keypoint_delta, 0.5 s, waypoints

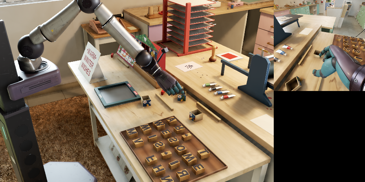R 183 667 1191, 52 81 27, 45 0 -89, 38, tips 15 10 124, 15 83 125, 6 44 74, -10 40 66, -21 39 60. Base. Camera 788, -1 49 87, 100 3 0

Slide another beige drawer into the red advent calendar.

R561532426496501504501501496t500500500i500500500m500500500r500500500l500500500 B500500500
